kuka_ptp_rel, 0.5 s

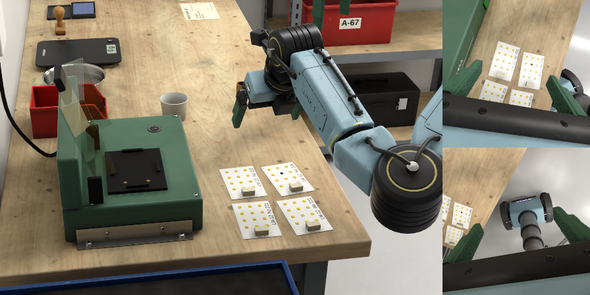R joints 85 7 -69 88 84 -110 80, 421 23 253, 0 0 -100, 0 -100 0, 110. L joints -6 65 13 129 78 -79 -5, 376 342 167, 41 -33 -85, -61 -79 1, 101. Torso joints 379. Camera -226 1359 789, 49 -71 -50, -82 -57 2

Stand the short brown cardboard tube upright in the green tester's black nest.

R: PTP_REL {A1 -0.06, A2 0.05, A3 -0.03, A4 0.07, A5 -0.04, A6 0.05, A7 0.01}
L: PTP_REL {A1 25.19, A2 -13.09, A3 -29.40, A4 -9.84, A5 -14.11, A6 0.23, A7 0.98}
L: GRIP(89.4)
